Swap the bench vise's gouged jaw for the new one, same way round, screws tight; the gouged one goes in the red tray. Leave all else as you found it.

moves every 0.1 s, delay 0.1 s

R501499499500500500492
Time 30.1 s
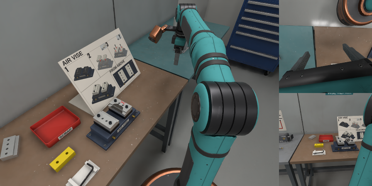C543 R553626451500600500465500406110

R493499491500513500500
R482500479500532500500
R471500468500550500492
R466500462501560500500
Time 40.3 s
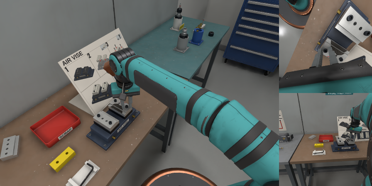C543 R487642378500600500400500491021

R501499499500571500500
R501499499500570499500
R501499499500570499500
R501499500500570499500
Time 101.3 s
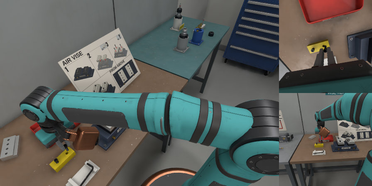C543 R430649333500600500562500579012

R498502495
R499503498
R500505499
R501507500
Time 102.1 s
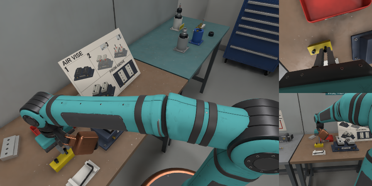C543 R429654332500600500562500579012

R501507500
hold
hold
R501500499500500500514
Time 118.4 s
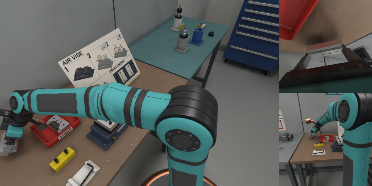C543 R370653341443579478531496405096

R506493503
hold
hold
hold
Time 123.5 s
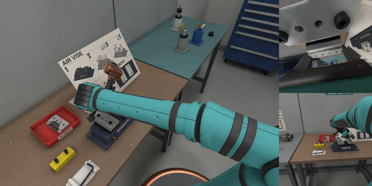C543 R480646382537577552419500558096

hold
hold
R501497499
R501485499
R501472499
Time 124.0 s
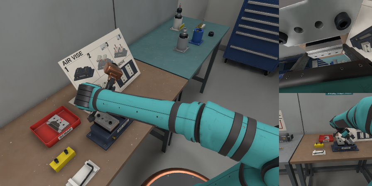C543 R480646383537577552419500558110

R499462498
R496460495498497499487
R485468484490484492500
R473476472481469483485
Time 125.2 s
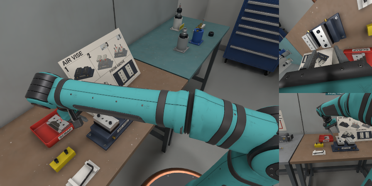C543 R454629357527588539438547437058

R482511481475438483500
R482511481475437484495
R482511481477436486500
R483510481478435488495
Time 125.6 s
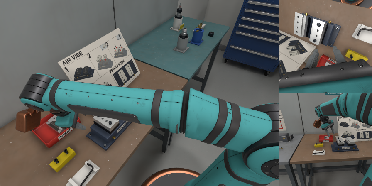C543 R447633350521593530506529405048

R483510482479435489500
R483510482480434491496
R483510482481434492500
R483510482483433494495
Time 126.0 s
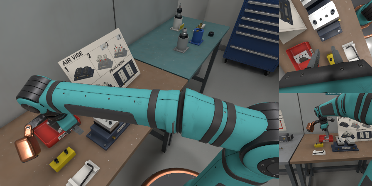C543 R441636344514597521574504433039

R483510482484433495500
R483510482485432496495
R483510482487432498500
R483510482488432500495
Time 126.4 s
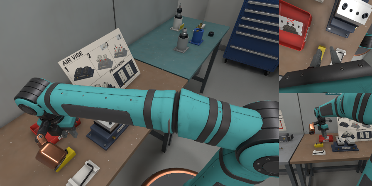C543 R436640339508599512600493494029

R484511483489435502500
R486514484491440503500
R490521489494458502500
R495527493
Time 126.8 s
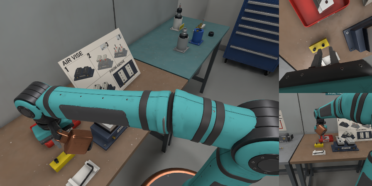C543 R430644333501600501571498571024

R498522497
hold
R501503499500500501500
hold
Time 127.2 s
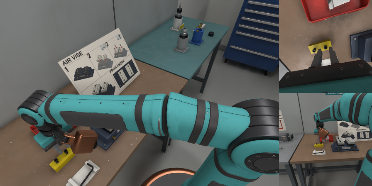C543 R429651332501600500562500579024

hold
hold
R500506501
R500513501
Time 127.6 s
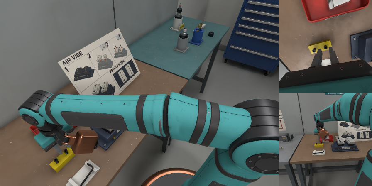C543 R429651332500600500562500579024

R500515501
R500511501
R501505500
hold
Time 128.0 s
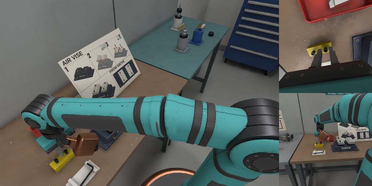C543 R429656332500600500562500579024

hold
R501499500500500500476
hold
hold
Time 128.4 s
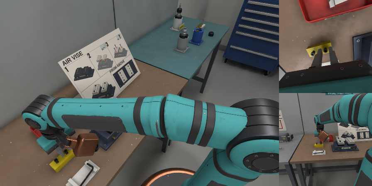C543 R429656332500600500562500579013

hold
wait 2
R500485500
R502472502
R508460510
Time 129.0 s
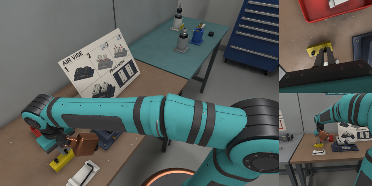C543 R429654332500600500562500579012

R515459519
R514470518
R509483511
hold
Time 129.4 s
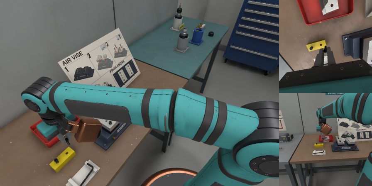C543 R432643337500600500562501579012

hold
hold
R513485516
R524472533
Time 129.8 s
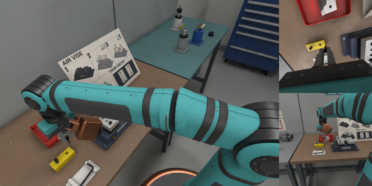C543 R433642338500600500562500579012

R535463547500504500500
R540465552500508500500
R544476554501515499500
R548487556501520499500
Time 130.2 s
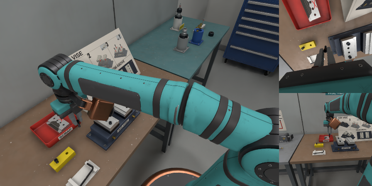C543 R443632352500600499565501576012

R551495556501524499500
R551499556501526500500
R548501553501524500500
R543503548501519499500
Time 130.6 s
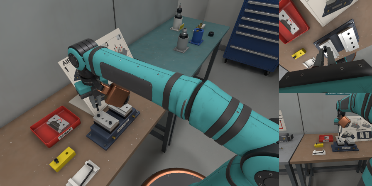C543 R459630370499600499583501556012

R535506539501512499500
R527508530
R517507518
R509504509
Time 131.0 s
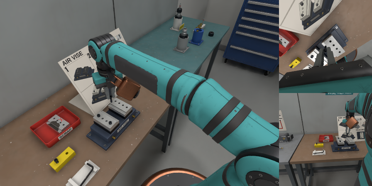C543 R469631382499600499590501544012

hold
hold
hold
R502499502
R504500504
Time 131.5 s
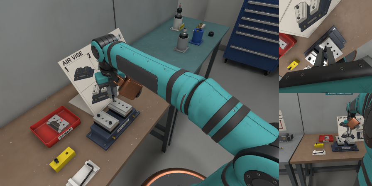C543 R472633385500600500590500544012

R505500506
R505501506
R504502504
R502503502
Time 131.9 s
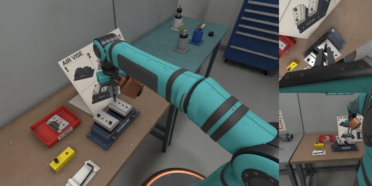C543 R473633387500600500590500544012

R501505500
R501508499
R501513499
R501517499
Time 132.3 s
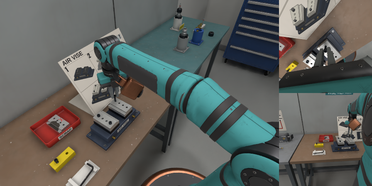C543 R473635387500600500590500544012

R501517500
R501514500
R501507499
hold
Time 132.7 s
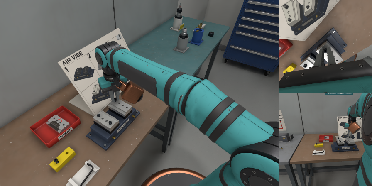C543 R473641387500600500590500544012

hold
R501501499500523500500
R501501499500545500500
R501501499500564500500
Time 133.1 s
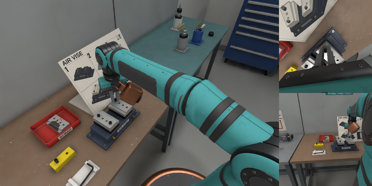C543 R473641387500600500594500534012

R501501499500569500500
R501501499500571500500
R501501499500571500500
R501501499500571501500
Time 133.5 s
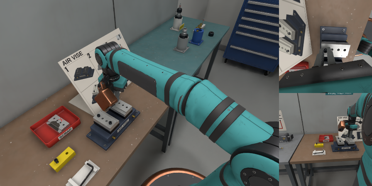C543 R473641387501600500590499457012

R500501499500571501500
R500501499501571501500
R500501499501571500500
R500501499501570500500
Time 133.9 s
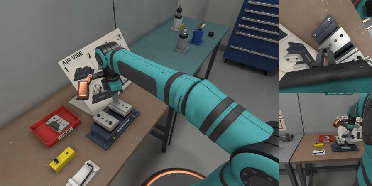C543 R473641387501600500531500405012

R500501499500570501500
R500501499501571501500
R500501500501571501500
R500501500501571500500
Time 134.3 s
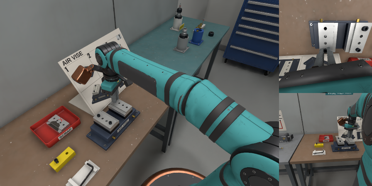C543 R473641387500600500453500412012

R500501500501571500500
R500501500501571500500
R500501500501571500500
R501501500501571500500
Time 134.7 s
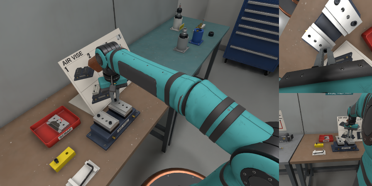C543 R473641387500600500404500474012

R501501500501571500500
R501501500500571500500
R501501500500571500500
R501500500500571499500
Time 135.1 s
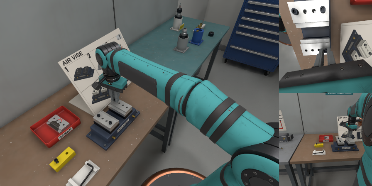C543 R473641387499600500414500552012

R501500500500571499500
R501500500500571499500
R501500500500571500500
R501500499500571500500
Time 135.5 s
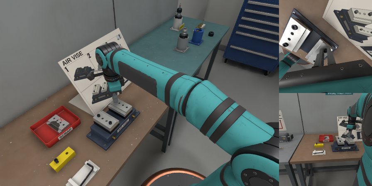C543 R473641387500600500479500598012

R501500499500570500500
R501500499499560500500
R501500499499539500500
hold
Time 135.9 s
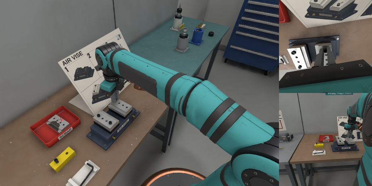C543 R473641387500600501552500586012

hold
hold
hold
R501500499500478500515
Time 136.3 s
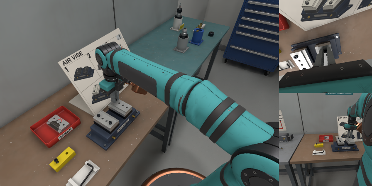C543 R473641387500600500559500580012

R501500499500455500509
R501500499500436500500
R501499500500430500500
R501499500500429500500
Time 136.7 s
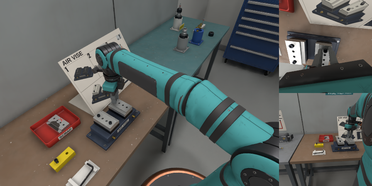C543 R473641387500600500515500599021

R501499499500429500500
R501499499501429500500
R501498499501429500500
R501498499501430501500
